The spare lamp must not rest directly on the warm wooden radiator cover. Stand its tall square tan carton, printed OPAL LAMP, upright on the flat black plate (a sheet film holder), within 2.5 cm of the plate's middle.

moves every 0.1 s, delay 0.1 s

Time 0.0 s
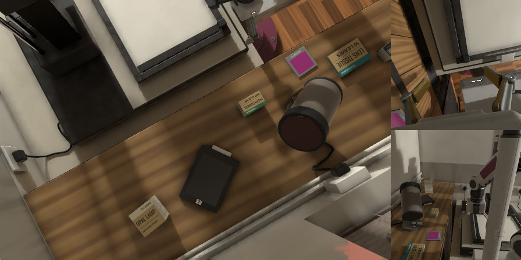C584 R536754362500600500452500588144

hold
R498498496
R495495490499500502500
R491491479498499503500
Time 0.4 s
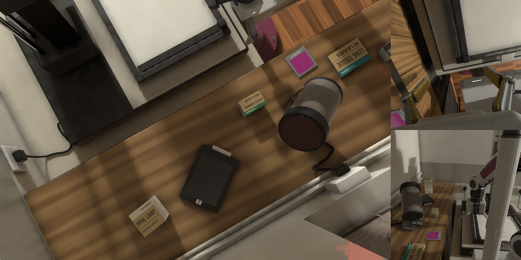C584 R536754362500600500452500588144

R487487469496499505500
R482483457495498507500
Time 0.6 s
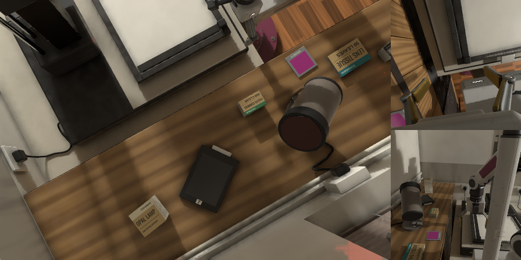C584 R535753360499600499452500588144

R478479448494498509495
R476477441494498510500
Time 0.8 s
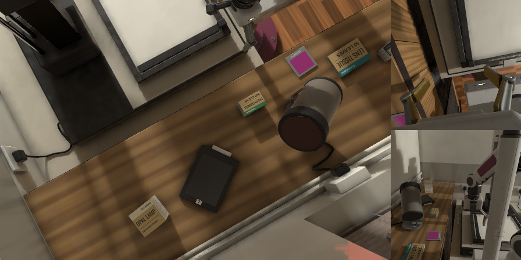C584 R532751355496600497452500587144

R475475437493498510500
R474475435493498511500
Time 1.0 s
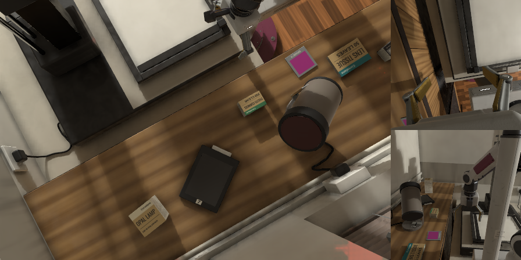C584 R528747346491599494450500587139

R474476434493498511494
R474477433493497511500
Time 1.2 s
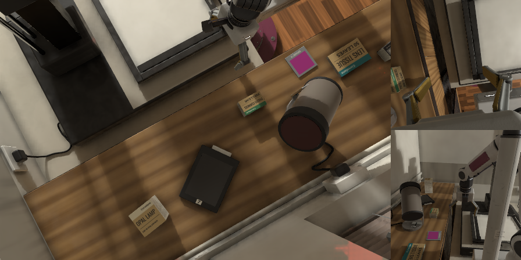C584 R524744337486599491450500586139

R474478432492497511497
R474479431492498512500
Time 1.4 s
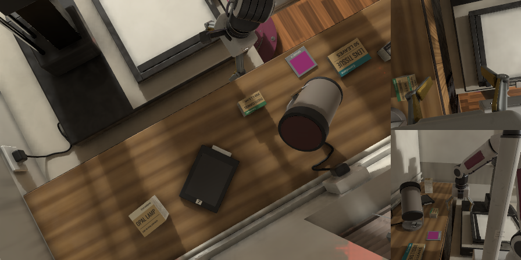C584 R520740327480597488448500586133

R474480430492498512496
R475481430492498512500
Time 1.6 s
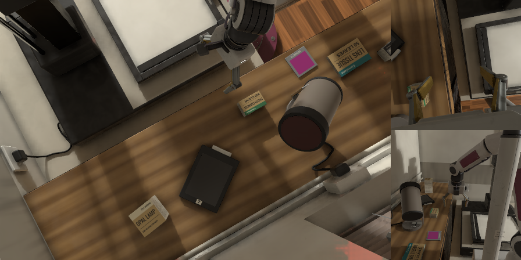C584 R516737317475596485447500585130

R476482430491498512497
R477482430491498512500
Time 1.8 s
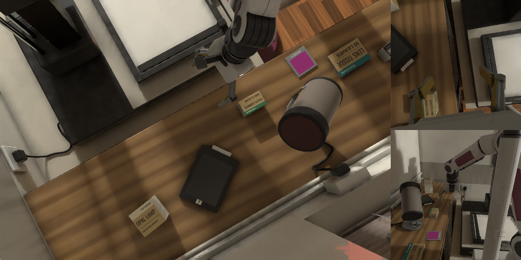C584 R511734306469593481446500584126

R477482429491498512497
R477483429491497513500
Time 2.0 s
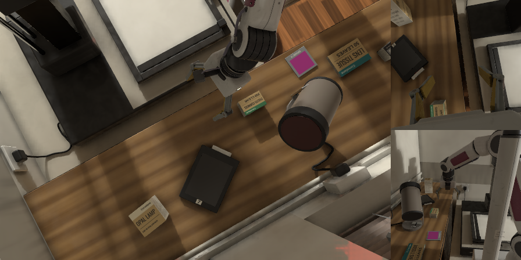C584 R508731296464590477446500584123

R477483429490497513497
R478483429490497514500
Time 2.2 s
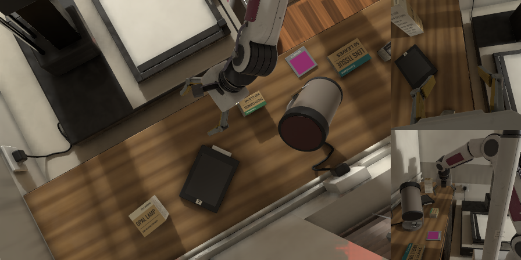C584 R504728285459587473445499583120

R478483428489498514500
R478483428489498514500
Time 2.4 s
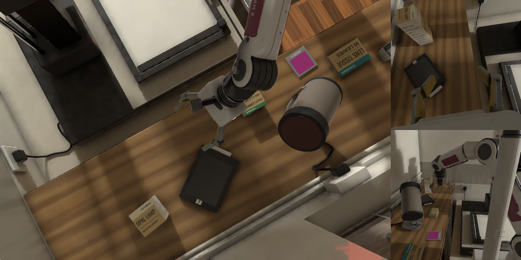C584 R500726275454583469444499583117

R478483428489498514500
R478484431489497514500
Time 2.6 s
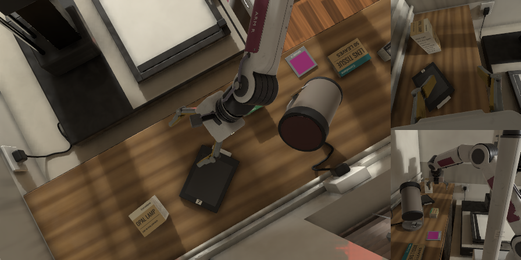C584 R497723264448578465443499582117

R479485434489497514503
R480486440489497514500
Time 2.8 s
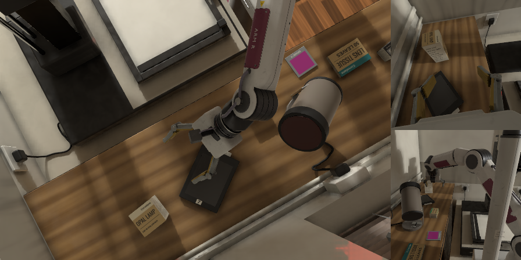C584 R493721253443572461442499582117

R482488446489498513500
R485489455491498511500
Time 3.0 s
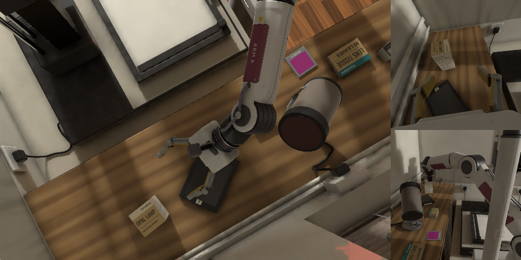C584 R490719244439566456441499581117

R488492464492498509503
R491494474494498507496
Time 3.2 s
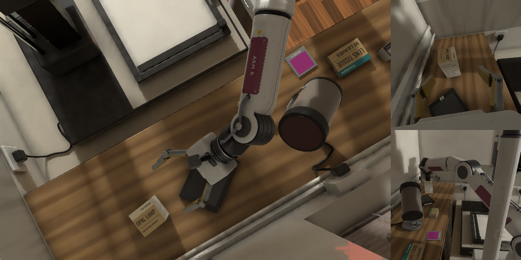C584 R487717236436560453441500580120

R494496483
R497497490497499503500
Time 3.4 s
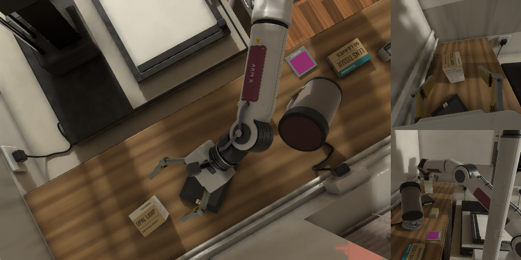C584 R485716232434556450440500580116

hold
R499499498
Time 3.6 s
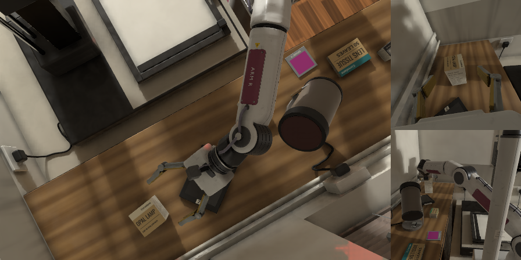C584 R485715230433554449439500580116

hold
hold
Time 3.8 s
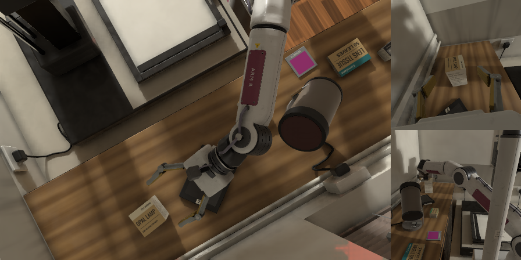C584 R485715229433553449439500579116

hold
hold
R497495497499500501500
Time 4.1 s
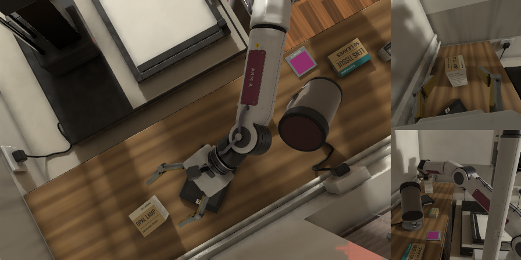C584 R484715229433553448439500579116

R492492494498500503500
R485494487495500506500
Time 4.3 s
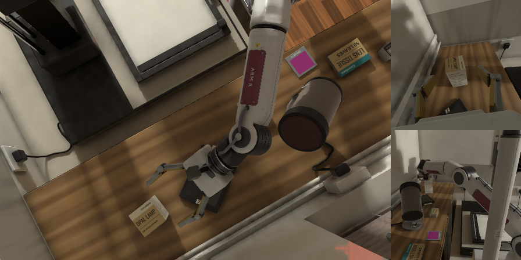C584 R484714229433553448439500579116

R478502482494500508500
R476514480493500509500
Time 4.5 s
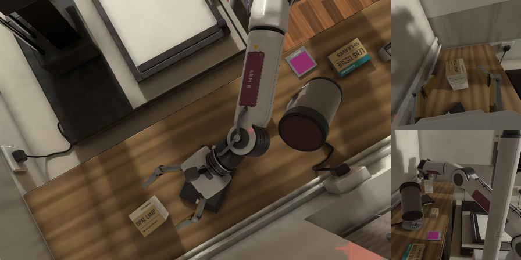C584 R482713227431550447439500579116

R477525481493500509500
R481532484493500508500
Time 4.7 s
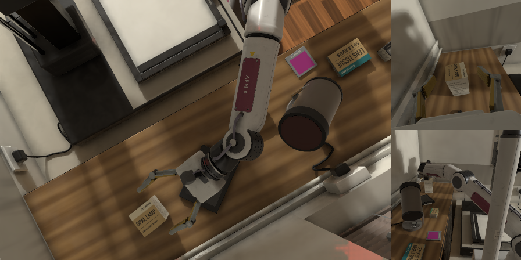C584 R478715224429545446439500580116

R485533486494500507500
R489530490496500505500
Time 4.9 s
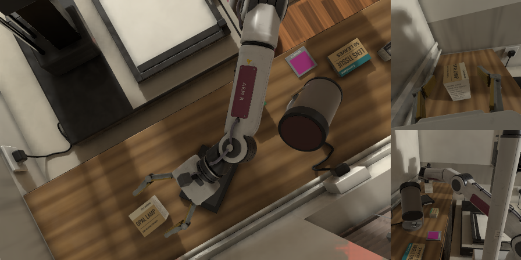C584 R475720222427540445440500580116

R492525492497500504500
R494517495
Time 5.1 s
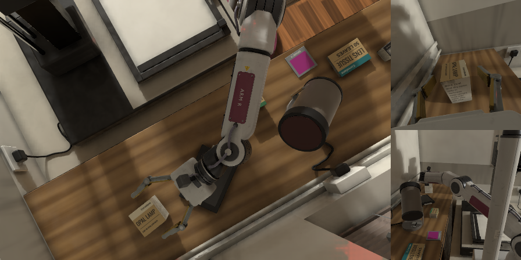C584 R473725220426537444440500580116

R496511497
hold
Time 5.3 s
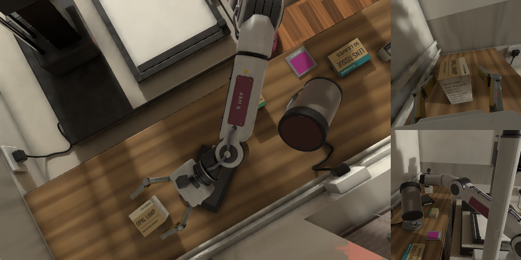C584 R472728220425535443440500580116

hold
hold
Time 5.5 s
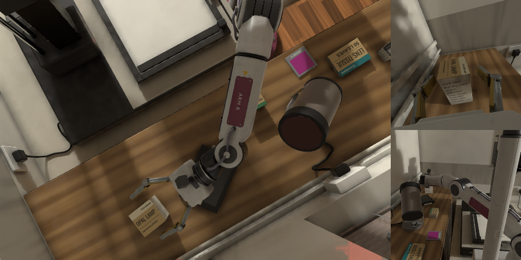C584 R472728219425535443440500580116

R500501500500500500460
R500500500500500500460
R500500500500500500460
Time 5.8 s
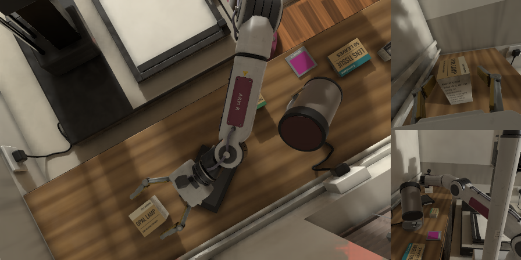C584 R472729220425534443440500580116

R500500500
R500500500500500500466
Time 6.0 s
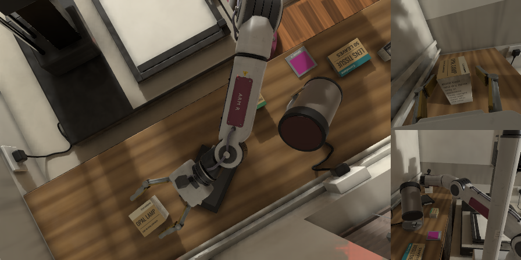C584 R472729219425534443439500580098

hold
hold
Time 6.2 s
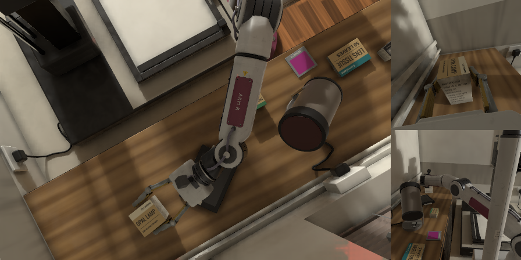C584 R472729219425534443440500580076

hold
hold
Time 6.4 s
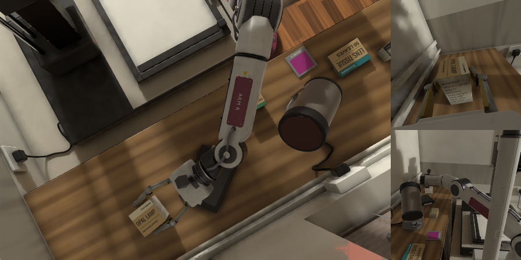C584 R472729219425534443439500580075

hold
hold
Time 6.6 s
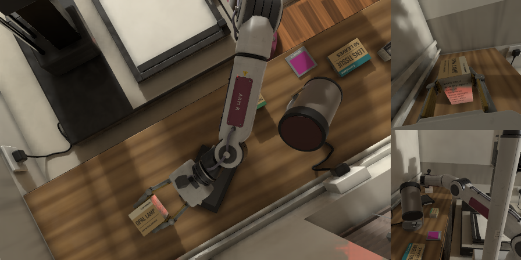C584 R472729219425534443439500580066

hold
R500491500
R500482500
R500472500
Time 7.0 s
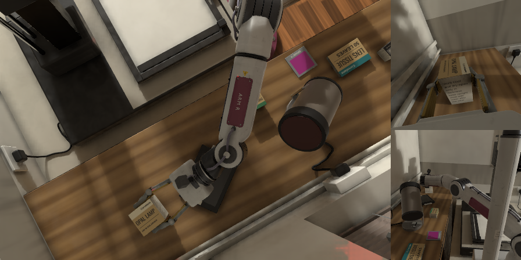C584 R472729219425535443439500580066

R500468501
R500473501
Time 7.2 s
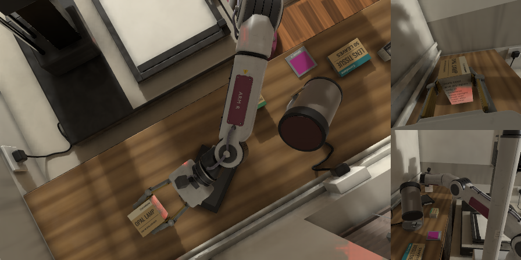C584 R472725220425534443440500580066

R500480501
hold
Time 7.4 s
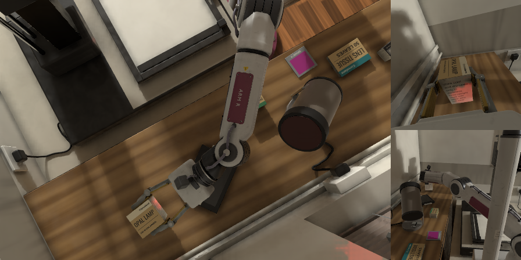C584 R472720220425535443439500580067

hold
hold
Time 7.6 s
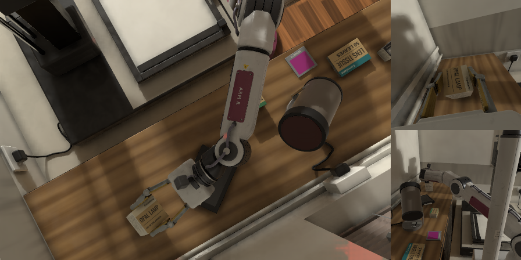C584 R472718220425535443439500580068

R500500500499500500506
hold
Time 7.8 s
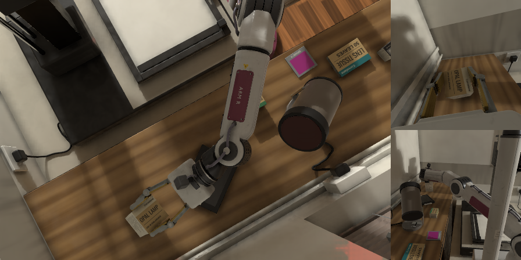C584 R472717220425535443439500580068

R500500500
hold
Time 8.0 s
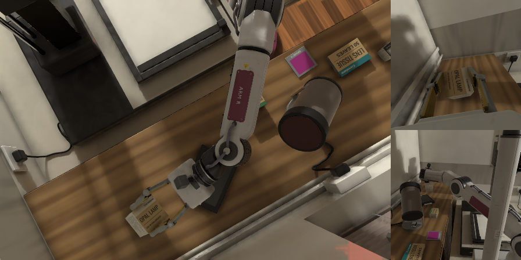C584 R472717220425534443439500580068

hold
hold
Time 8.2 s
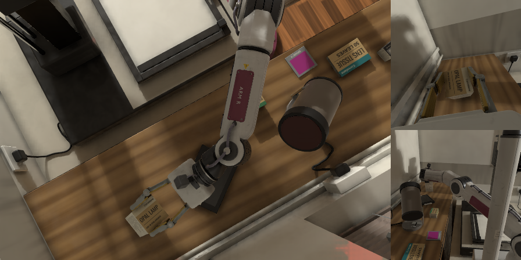C584 R472717220425534443439500580067

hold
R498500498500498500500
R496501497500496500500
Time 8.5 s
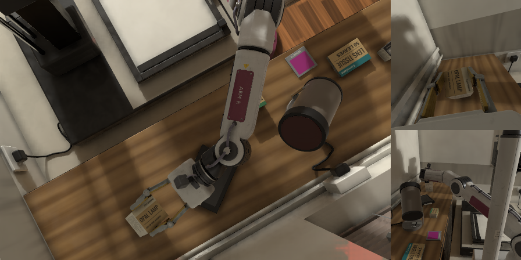C584 R472717220425534443439500580066

R493501494500493500500
R492502492500491500500
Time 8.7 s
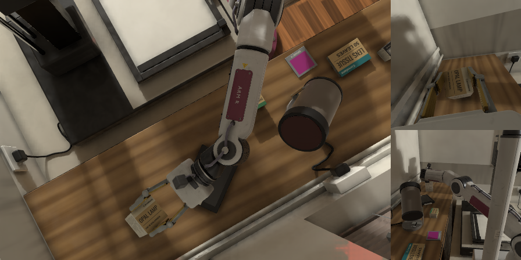C584 R471717219426534442438500578066

R491502490500489500500
R491503489500488500500
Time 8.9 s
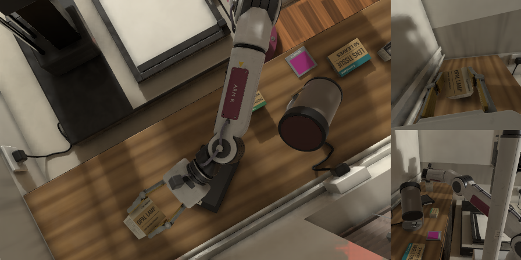C584 R470717218429534438434500575066

R491504488500488500500
R492504488500487500500
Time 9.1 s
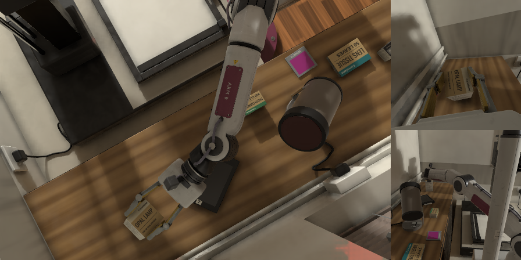C584 R468718217433534434430500571067

R493505487500487500500
R493505487500488499500
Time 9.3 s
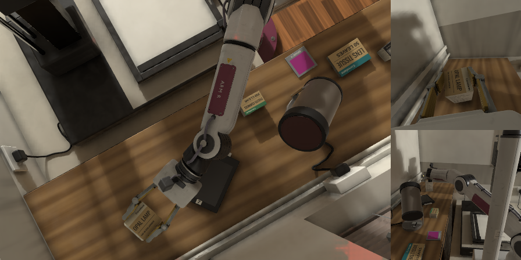C584 R467718215437534430425499567067

R495505488500489500500
R496504490499491500500
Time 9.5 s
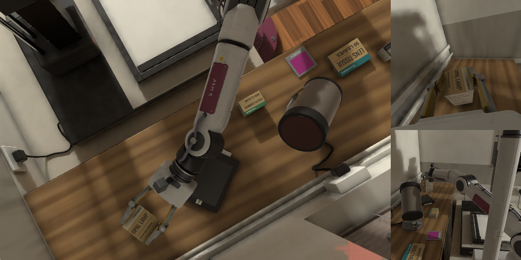C584 R466719213442535426421500562067

R497503492499493500500
R498502494499496500540
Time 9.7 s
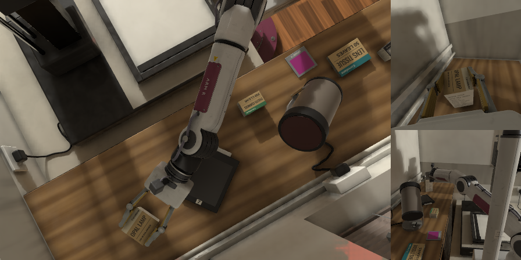C584 R466719212445534424419500558066

R499501497500498500540
R500501498500499500540
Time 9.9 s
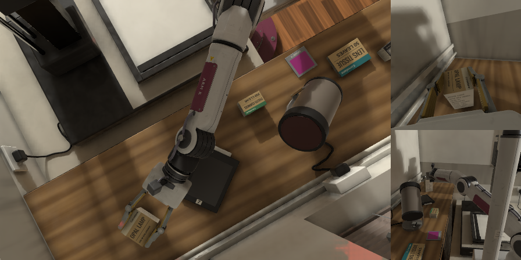C584 R465719211447534422417500556066

R500500499500499500540
R500500500500500500526
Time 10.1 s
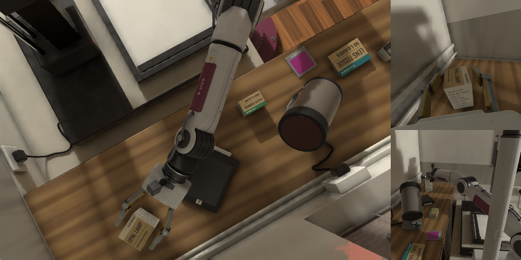C584 R465720211447534422417500556103

hold
hold
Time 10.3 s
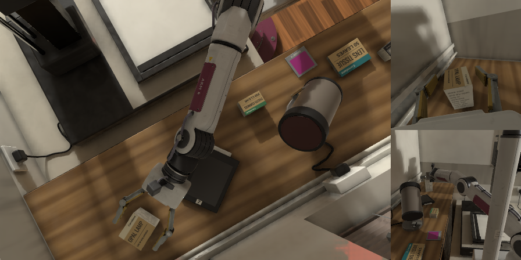C584 R465720211448535422417500556106

hold
hold
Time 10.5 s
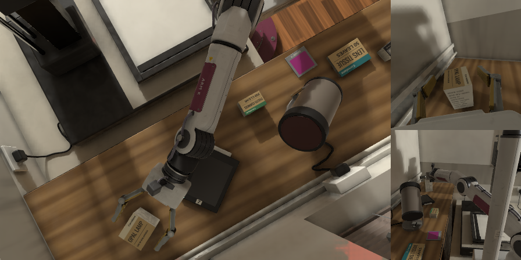C584 R465720211447535422417500556115

hold
R500506500
R500513500501499499500
R501522501
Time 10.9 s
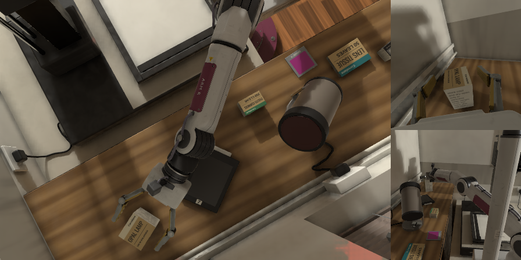C584 R465720211447534422417500556115

R501527502502499498500
R502527503
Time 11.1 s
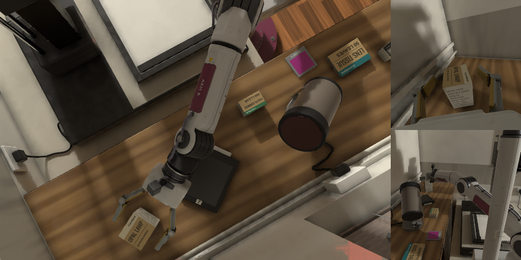C584 R465722211448535422417500556115

R501523503502500498500
R501517502502500499500
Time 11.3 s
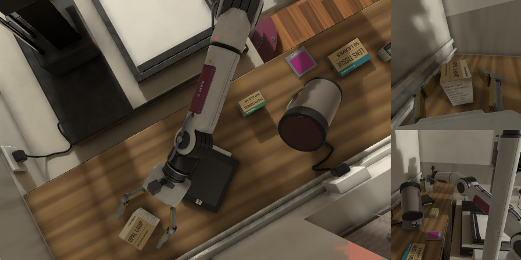C584 R466727211449536422417500555115

R501511501
hold
